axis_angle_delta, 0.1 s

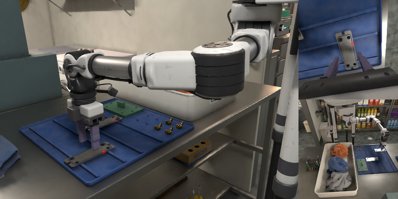R 635 300 54, 0 0 -100, -93 36 0, 56. Base. Camera 205 821 403, 39 -86 -33, -91 -40 -3

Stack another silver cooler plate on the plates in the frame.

position: 0.1 0.0 -2.5
base: 0.0 0.0 0.0
